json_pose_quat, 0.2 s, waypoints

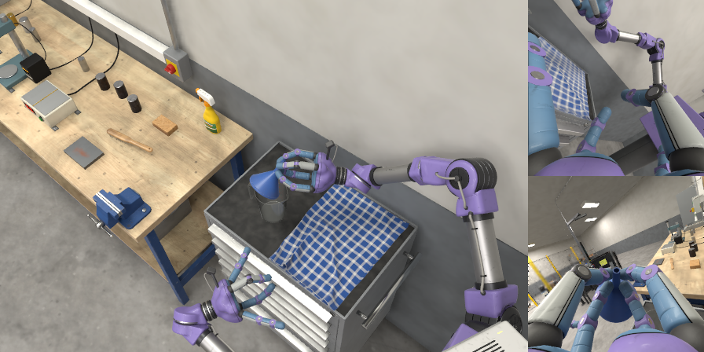R 789 -369 338, 85 50 15, 30 -21 -93, 19, tips 0 -19 178, 20 1 178, 2 20 178, -19 -2 178. L 622 -59 212, -50 -86 8, 16 0 99, 33, tips 0 26 179, 145 0 159, 0 -26 179, -146 0 158. Camera 166 390 1640, 40 -43 -81, -80 -60 -7
{"right": {"position": [0.789, -0.369, 0.338], "rotation": [0.587, -0.612, 0.220, -0.483], "gripper": 0.019, "thumb": [0.000, -0.019, 0.178], "index": [0.020, 0.001, 0.178], "middle": [0.002, 0.020, 0.178], "ring": [-0.019, -0.002, 0.178]}, "left": {"position": [0.622, -0.059, 0.212], "rotation": [0.695, 0.665, -0.132, -0.240], "gripper": 0.033, "thumb": [0.000, 0.026, 0.179], "index": [0.145, 0.000, 0.159], "middle": [0.000, -0.026, 0.179], "ring": [-0.146, 0.000, 0.158]}}

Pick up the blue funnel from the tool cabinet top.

{"right": {"position": [0.768, -0.344, 0.336], "rotation": [0.642, -0.605, 0.205, -0.424], "gripper": 0.004, "thumb": [0.001, -0.008, 0.172], "index": [0.006, -0.010, 0.169], "middle": [-0.009, 0.006, 0.170], "ring": [-0.005, 0.009, 0.171]}, "left": {"position": [0.627, -0.062, 0.238], "rotation": [0.695, 0.662, -0.131, -0.247], "index": [0.146, 0.000, 0.158], "ring": [-0.146, 0.000, 0.157]}}
